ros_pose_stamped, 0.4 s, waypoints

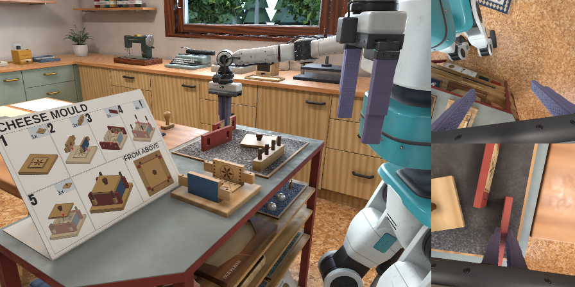R 516 -541 56, 0 0 -100, 88 -48 0, 13. L 262 271 305, 0 0 -100, 0 100 0, 128. Base. Camera 446 824 462, 7 -94 -34, -100 -8 0
right_pose: {position: {x: 0.5160, y: -0.5408, z: 0.0556}, orientation: {x: -0.860, y: -0.511, z: 0.001, w: 0.000}}
right_gripper: {position: 0.0130}
left_pose: {position: {x: 0.2615, y: 0.2706, z: 0.3053}, orientation: {x: 0.000, y: 1.000, z: 0.000, w: 0.000}}
left_gripper: {position: 0.1280}
base: {forward: 0.0000, left: 0.0000, turn_left: 0.000}

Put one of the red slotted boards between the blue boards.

right_pose: {position: {x: 0.5156, y: -0.5321, z: 0.0968}, orientation: {x: -0.860, y: -0.510, z: 0.000, w: -0.001}}
right_gripper: {position: 0.0000}
base: {forward: -0.0002, left: 0.0000, turn_left: 0.000}
